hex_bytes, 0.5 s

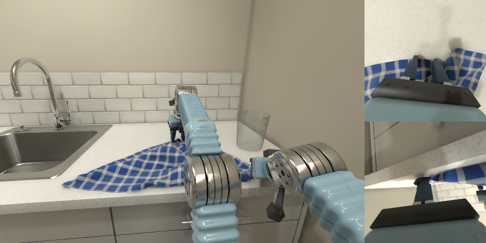R 230 273 399, 14 58 81, -98 0 18, 0. L -20 274 652, -14 89 43, 95 0 31, 38. Camera 1204, 0 29 96, 100 0 0

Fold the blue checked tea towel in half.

8008007FB800800800FFC80280183B800800800996
